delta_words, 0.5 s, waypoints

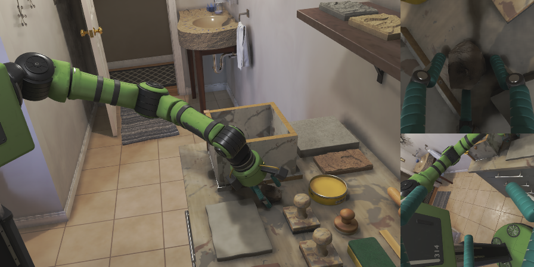R -382 282 476, 52 37 77, 75 24 -62, 102. L 129 673 797, 43 88 19, -6 24 -97, 65. Camera 1594, -4 50 86, 100 8 0

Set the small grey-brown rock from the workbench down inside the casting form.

L left 6 up 18 near 2 tipaway 0 close 17
